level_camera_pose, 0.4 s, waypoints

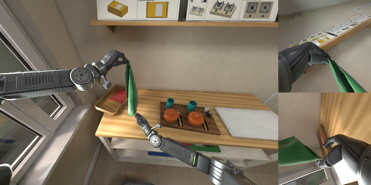R -19 551 368, -79 -44 41, 6 63 78, 49, tips 13 8 104, 20 70 105, 5 70 105, -8 34 55, -18 33 50. L -65 187 429, 55 47 69, -29 88 -37, 0, tips 13 -37 105, 24 -43 106, 5 -40 105, -8 -36 47, -18 -35 42. Base. Head 4 42. Camera 1528, 0 67 74, 100 0 0
R495638342421456541506563578049t500500500i500500500m500500500r500500500l500500500 L484547357555547569471588463000t500500500i500500500m500500500r500500500l500500500 B500500500 E500500

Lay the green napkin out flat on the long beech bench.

R489640340446456571539562568050m500501500r500500501l500500501 Lt503472488i493512495m499512493r499501500l501501501
